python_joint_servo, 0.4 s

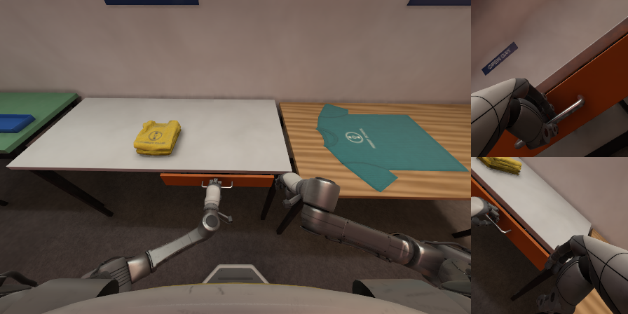R joints 12 51 -53 141 6 -81 61, 435 -192 902, 0 0 -100, 98 21 0, 48, tips 13 19 134, 25 83 136, 7 83 135, -12 83 132. L joints 8 22 -58 77 -77 -52 114, 553 92 741, 67 0 -74, -74 0 -67, 5, tips 17 -41 132, 24 -62 134, 6 -63 133, -11 -63 131. Torso joints 807. Base. Head 0 50. Camera 131 -1 1501, 64 0 -77, 0 -100 0
right.servo_j([0.209, 0.888, -0.933, 2.453, 0.112, -1.406, 1.059])
right.gripper.move(0.048)
right.move_thumb(0.013, 0.019, 0.134)
right.move_index(0.025, 0.083, 0.136)
right.move_middle(0.007, 0.083, 0.135)
right.move_ring(-0.012, 0.083, 0.132)
left.servo_j([0.140, 0.378, -1.020, 1.350, -1.340, -0.904, 1.998])
left.gripper.move(0.005)
left.move_thumb(0.017, -0.041, 0.132)
left.move_index(0.024, -0.062, 0.134)
left.move_middle(0.006, -0.063, 0.133)
left.move_ring(-0.011, -0.063, 0.131)
torso.move(0.807)
base.move(0.000, 0.000, 0.000)
head.move(0.001, 0.874)

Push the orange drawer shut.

right.gripper.move(0.049)
right.move_thumb(0.014, 0.019, 0.134)
left.servo_j([0.147, 0.374, -1.016, 1.343, -1.335, -0.900, 1.998])
left.gripper.move(0.000)
left.move_thumb(0.021, -0.075, 0.114)
left.move_index(0.022, -0.044, 0.125)
left.move_middle(0.006, -0.056, 0.130)
left.move_ring(-0.011, -0.058, 0.129)
